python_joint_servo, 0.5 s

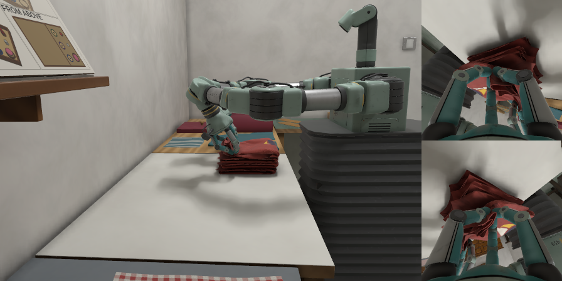R joints 88 18 -82 70 164 -134 -77, 487 -74 91, -47 14 -87, -88 -9 46, 3, tips 0 -11 144, 6 4 142, -8 7 144. L joints 89 20 -84 71 163 -131 -78, 484 77 90, -48 -15 -87, 88 -7 -47, 3, tips 0 10 144, 8 -4 143, -8 -6 144. Torso joints 238. Base. Camera 501 1302 368, 5 -98 -20, -100 -5 -2
right.servo_j([1.533, 0.322, -1.435, 1.218, 2.854, -2.341, -1.343])
right.gripper.move(0.003)
right.move_thumb(0.000, -0.011, 0.144)
right.move_index(0.006, 0.004, 0.142)
right.move_middle(-0.008, 0.007, 0.144)
left.servo_j([1.546, 0.341, -1.471, 1.238, 2.850, -2.288, -1.360])
left.gripper.move(0.003)
left.move_thumb(0.000, 0.010, 0.144)
left.move_index(0.008, -0.004, 0.143)
left.move_middle(-0.008, -0.006, 0.144)
torso.move(0.238)
base.move(0.000, 0.000, 0.000)

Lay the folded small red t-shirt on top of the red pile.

right.servo_j([1.529, 0.329, -1.423, 1.238, 2.828, -2.329, -1.342])
right.gripper.move(0.046)
right.move_thumb(0.000, -0.033, 0.147)
right.move_index(0.028, 0.016, 0.147)
right.move_middle(-0.028, 0.016, 0.147)
left.servo_j([1.541, 0.352, -1.453, 1.262, 2.821, -2.273, -1.363])
left.gripper.move(0.046)
left.move_thumb(0.000, 0.032, 0.147)
left.move_index(0.028, -0.017, 0.147)
left.move_middle(-0.028, -0.017, 0.147)
